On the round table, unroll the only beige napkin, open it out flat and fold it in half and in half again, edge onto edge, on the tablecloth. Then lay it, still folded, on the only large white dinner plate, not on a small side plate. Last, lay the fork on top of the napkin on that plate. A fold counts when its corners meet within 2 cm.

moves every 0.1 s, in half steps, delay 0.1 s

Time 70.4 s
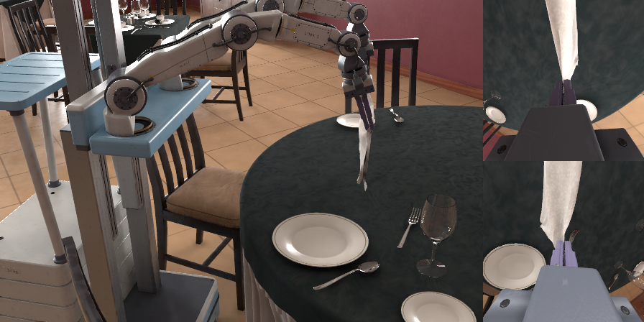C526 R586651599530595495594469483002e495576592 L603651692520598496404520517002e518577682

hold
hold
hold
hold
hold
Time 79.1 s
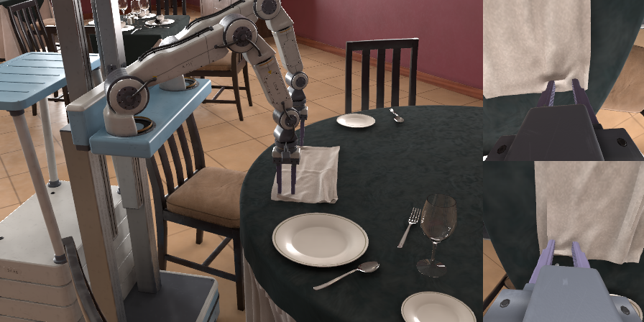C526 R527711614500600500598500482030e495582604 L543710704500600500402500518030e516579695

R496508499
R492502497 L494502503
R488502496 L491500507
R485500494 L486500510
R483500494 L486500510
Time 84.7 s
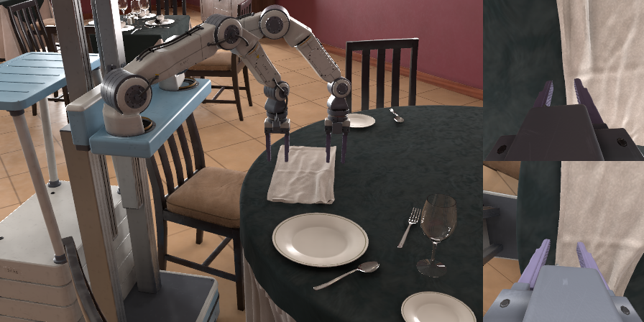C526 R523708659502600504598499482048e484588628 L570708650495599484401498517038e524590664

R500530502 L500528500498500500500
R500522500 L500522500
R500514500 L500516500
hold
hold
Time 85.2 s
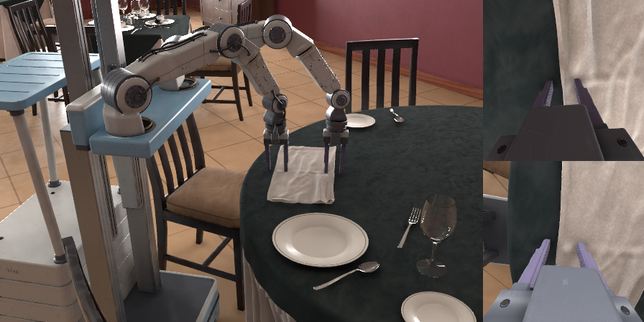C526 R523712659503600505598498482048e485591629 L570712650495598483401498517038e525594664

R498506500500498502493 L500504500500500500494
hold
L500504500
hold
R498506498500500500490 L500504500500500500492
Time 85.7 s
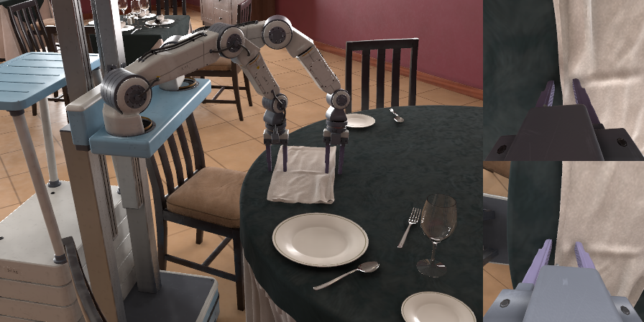C526 R523712659503600504599498483041e485591629 L570712650495598483402498517032e525594664

R502506498 L496504499
R505506497500500502490 L494504501500500498492
R508506497 L492504501
R511506495502500502490 L492504501498500498492
R513506496 L490504503
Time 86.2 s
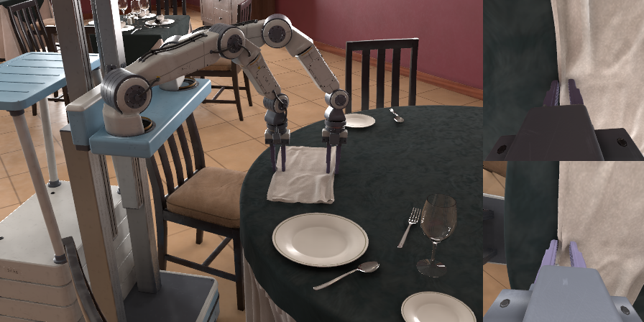C526 R525712659503600505599498483012e486592628 L568712650495598483401498517008e524593664

R511508495500502502494 L490504503500500500495
R513508496 L488504502500500500497
R513508496 L486504502
R513508496 L486504502
R513508496 L486504502
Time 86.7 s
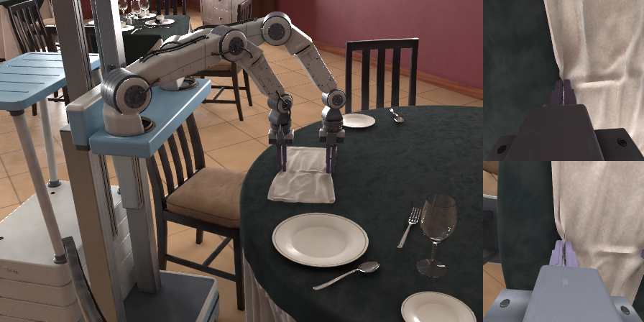C526 R528712658503600505598498482004e487593627 L566712650496598483401499517002e524591664

hold
R505504497 L494502501
R498494498 L498490500
R496478497 L502474500
R494450501 L506448499
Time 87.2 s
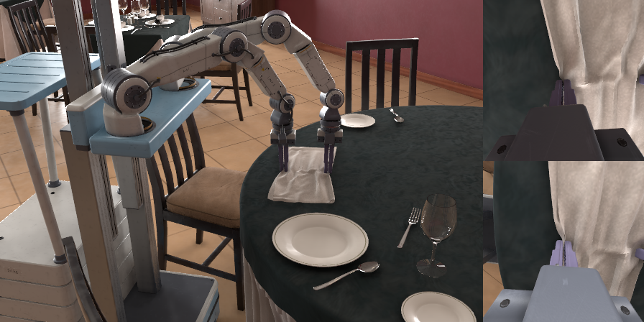C526 R529710658503600505598498482003e487593627 L565710651495598483401498517002e523589665

R492432503 L508432499
R494444501 L506446499
R496470499 L502470498
R498492500
hold
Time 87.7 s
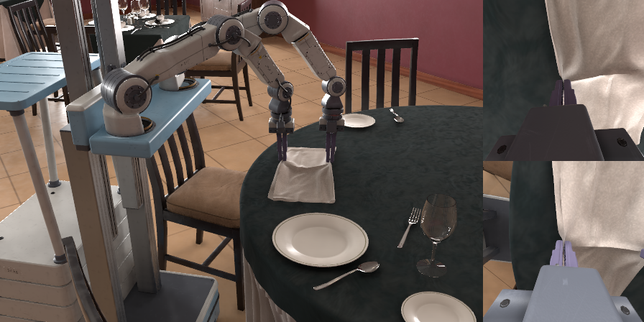C526 R528702658503600505598498482003e485585626 L566701650495598483401498517002e521583665

L500500500
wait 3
R498460502510496499500 L499462506498498500500
R495420503520494499500 L498422514496496499500
R495386505531492496500 L497388520492494499500
R493382509533492497500 L495384523492492501500
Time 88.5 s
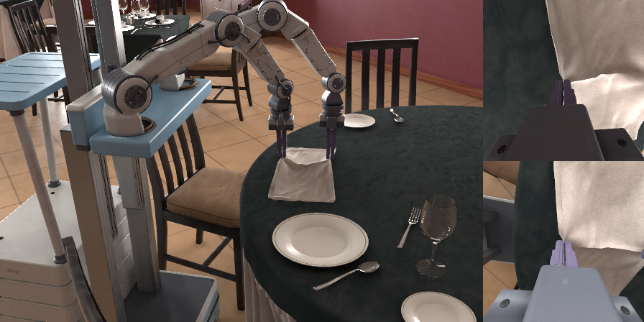C526 R527694659503599512599499485003e483575622 L566693652496598481401499516002e518575667

R494384511533492499500 L494386527492492501500
R492384513533492499500 L494386531492492501500
R492392515528492500500 L494392531492492501500
R492400517522490499500 L493400533492490501500
R491406523518488499500 L491406535494490501500
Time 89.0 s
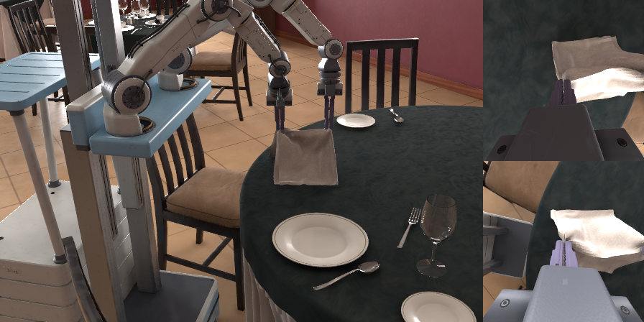C526 R525669661503594535600500490003e476558612 L565669658497597475400500510002e509560673

R488408525516488498500 L490410541494490501500
R488410529516488500500 L488412543494488501500
R488418529516490500500 L488418545492488501500
R491444521 L492444531
R494472511506496501500 L496472518
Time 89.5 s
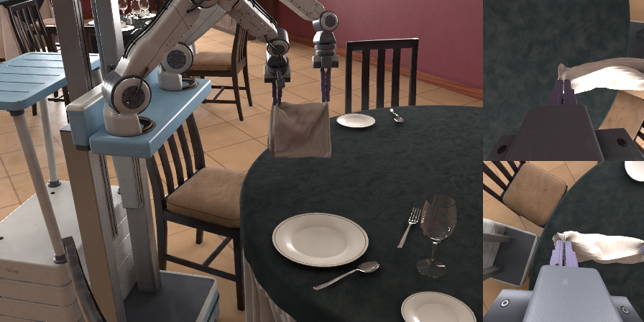C526 R523649667501588547600500499003e470550608 L563649667500595469400500500002e500551678

hold
hold
hold
hold
hold
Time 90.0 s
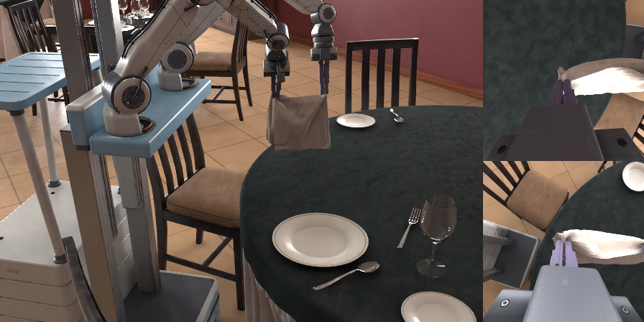C526 R523648668500588547600500500003e470550608 L563648668500595469400500500002e500551678

hold
hold
hold
hold
hold
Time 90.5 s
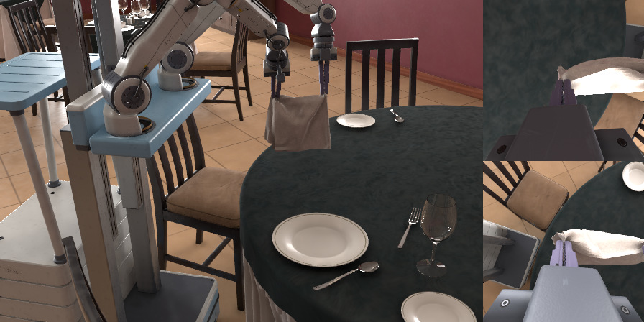C526 R523648668500588547600500500003e470550608 L563648668500595469400500500002e500551678

hold
hold
hold
hold
hold
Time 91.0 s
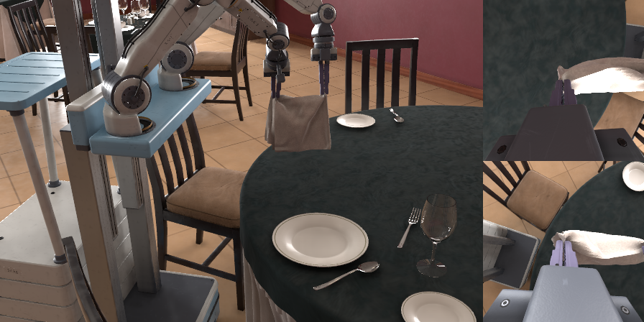C526 R523648668500588547600500500003e470550608 L563648668500595469400500500002e500551678

hold
hold
hold
hold
hold
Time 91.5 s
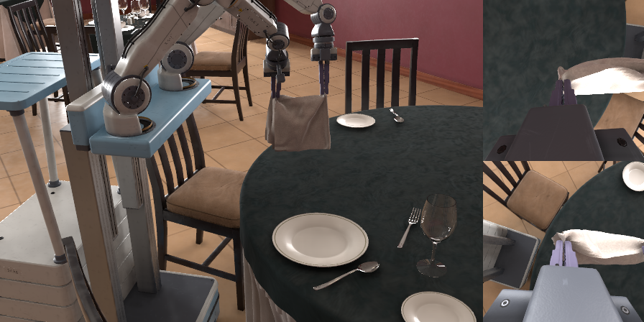C526 R523648668500588547600500500003e470550608 L563648668500595469400500500002e500551678

hold
hold
hold
hold
hold
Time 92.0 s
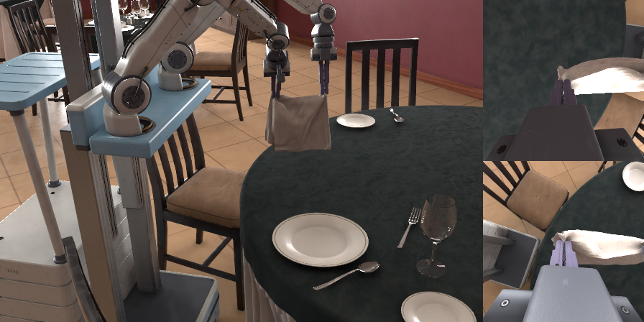C526 R523648668500588547600500500003e470550608 L563648668500595469400500500002e500551678

hold
R501526496 L501526496
R499552490 L499550490502500500500
R499572480 L499570480
R498568469 L500568468504500499500
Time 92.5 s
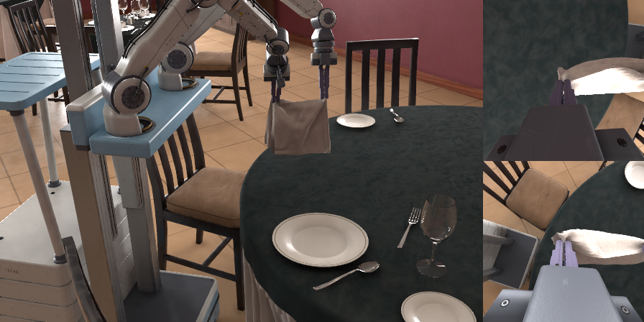C526 R523655666500588547600501500003e473553609 L563655667499595470400499500002e502553678

R497556449 L499556447506500499500
R500542431 L500542429506500499500
R500528415 L498528415506500499500
R499522409 L498522411506500499500
R499524407 L501526409508500499500
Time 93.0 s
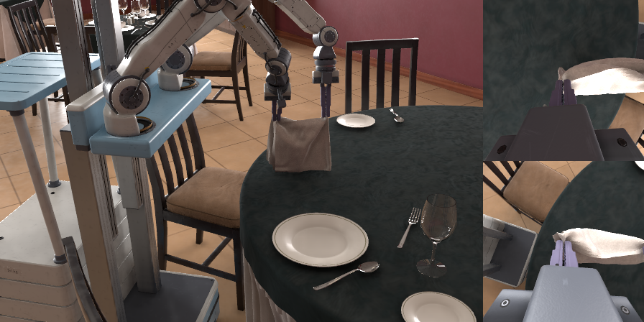C526 R523664652500588547600500500003e477554603 L563664652500597474400500501002e506556669

R499534407 L501534409508500499500
R500550411 L500548411508500499500
R500562415498500500500 L500560413508500499500
R499572419 L499572419508498499500
R499576423 L499576423508498497500
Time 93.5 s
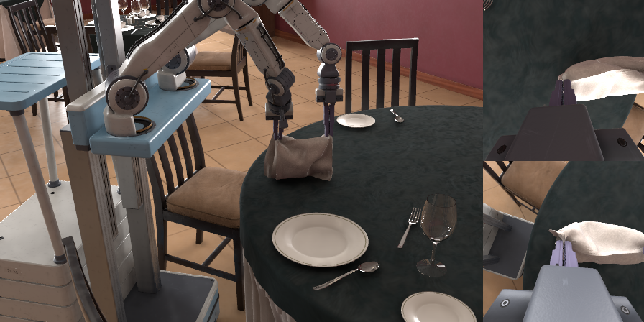C526 R523675633500588547600500500003e483558594 L563675633500598481400500500002e510563656

R498582427 L500580427509500495500
R500586431 L500584431509500495500
R499588433 L499586433509500495500
R499586435 L499586435507498495500
R499582433 L499582433509500495500
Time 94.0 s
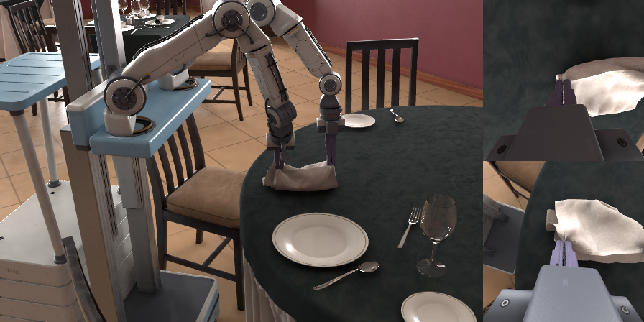C526 R522695616500588547600500500003e493570585 L563695616503599488400503500002e514576643

R499574433 L499576433509500495500
R499560437 L501560437511500495500
R500546443 L500546443510500497500
R499534447 L501534448510500497500
R501528450500500500527 L499528449510500499528
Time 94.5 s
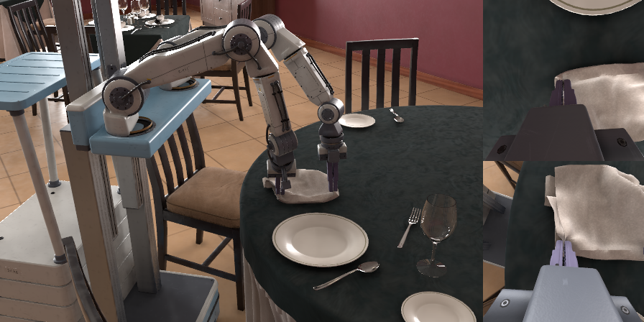C526 R522706605500588547600500500003e498581576 L563706605505600495400505500002e514590632

R499520462 L499520462
R499512478 L499512478
R499504490 L499504490
R501496494 L501494494
R501478490 L501470494
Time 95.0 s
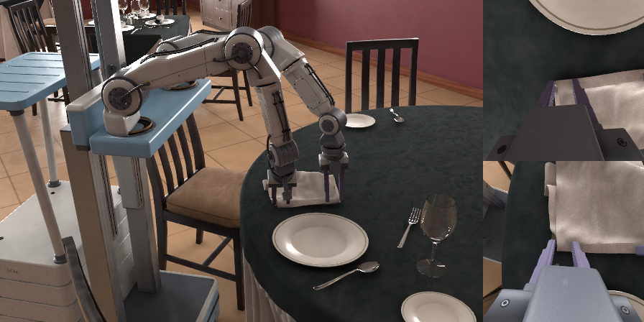C526 R522709599500588547600500500030e499583572 L563709599505600498400505501030e513595628

R499458490498500500520 L502444498500500500514
R498442500494500499500 L513422522492500499500
R496436518490500501500 L524420546486500500500
R493438548486500500500 L524442548
R491446563484500500500 L513470526492500501500
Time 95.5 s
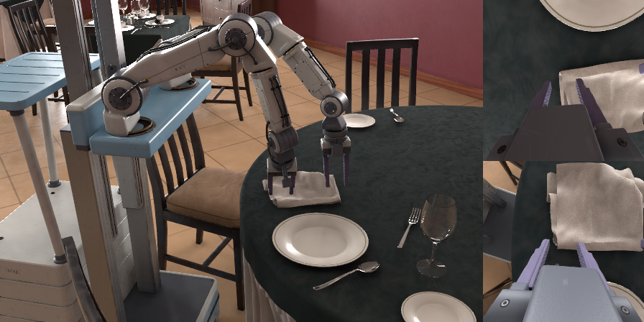C526 R522697601500590543600500500050e494572575 L566695605506600492400506500044e513583635

R491464553488500500500
hold
hold
hold
L500498500
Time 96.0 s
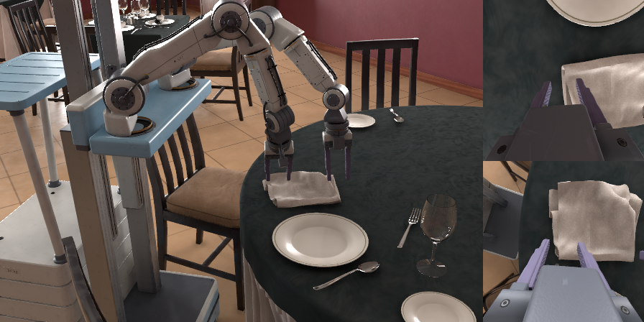C526 R521693608500593538600500500050e491567583 L566694605505599491400505500044e513582636

hold
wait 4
L497488538500500502516
L493478576497500504500
L489472608495500505500
L482476615493500505520
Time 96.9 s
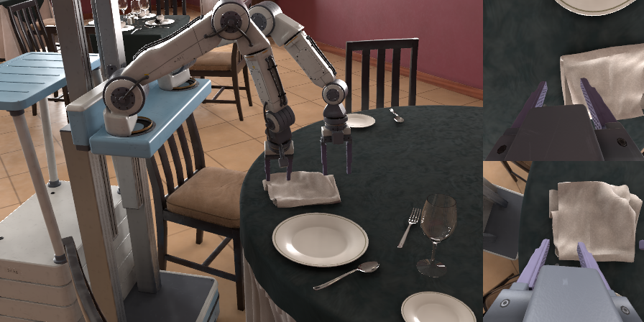C526 R521693608500593538600500500050e491567583 L565691615504599490400504500060e514577642

L476482614493500507500
L472488615493502507500
L466498612487502504500
L461504608482504501500
L455510605476504501500
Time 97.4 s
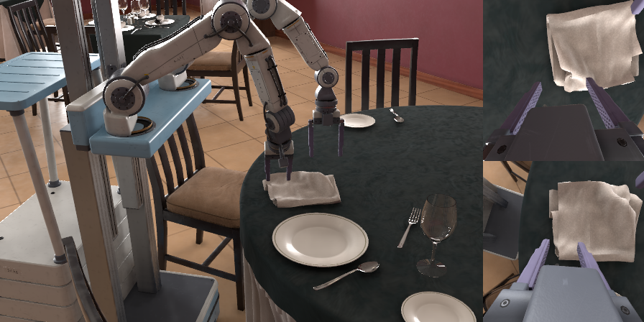C526 R521693608500593538600500500050e491567582 L559689640500598481400500501080e514568659

L452516600474504500500
L446522597474504500500
L445524589476504499500
L459518561
L478510529492502499500
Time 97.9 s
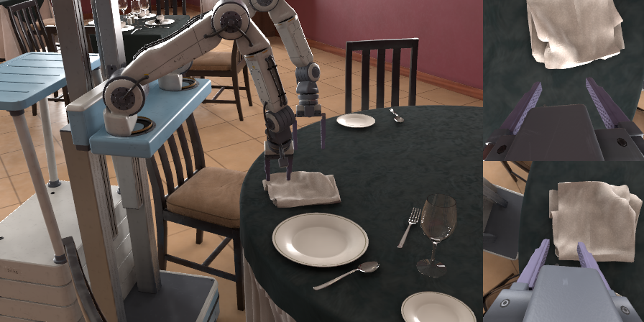C526 R521693608500593538600500500050e491567582 L548693660500593463400501503080e514568679

L493502507
hold
L500500500
hold
hold
hold
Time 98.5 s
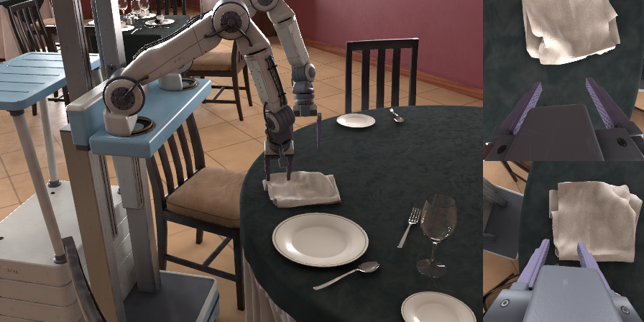C526 R521693608500593538600500500050e491567583 L547693660500593463400501503080e514569680

L502502500
hold
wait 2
R498500498496500499503 L512500459504500501464
R499500494494500499500 L526500419508500501500
R497502492492500497500 L534502386512500502500
